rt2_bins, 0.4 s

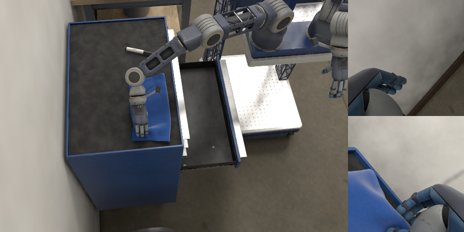R 615 -730 418, 30 1 -95, 95 1 30, 23, tips 13 20 104, 19 54 106, 3 56 106, -12 57 104. L 617 -74 663, 0 0 -100, -100 0 0, 81, tips 13 10 103, 18 -89 104, 3 -89 105, -11 -90 102. Camera 1254 -731 1745, -46 8 -88, 12 99 3

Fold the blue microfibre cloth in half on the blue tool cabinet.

0 127 127 142 127 145 123 121 128 127 128 128 131 128 128 129 128 129 131 127 128 128 128 128 128 128 0 128 128 128 128 128 128 128 128 128 128 128 128
